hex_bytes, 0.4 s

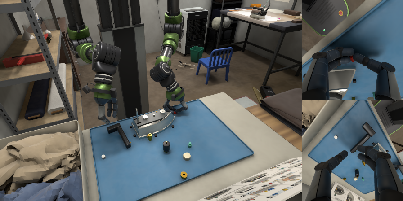R -180 461 530, -1 100 0, 25 0 97, 22, tips 0 -20 146, 12 19 147, -12 19 147. L 98 613 722, 3 100 -2, 94 -3 -35, 0, tips 0 9 128, 12 -5 129, -12 -11 131. Base. Camera 1419, -2 59 81, 100 4 0

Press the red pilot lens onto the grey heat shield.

800800800800800800D31800800800800800800800800800800800800800800800FFF80080E814800800800800800800800800800
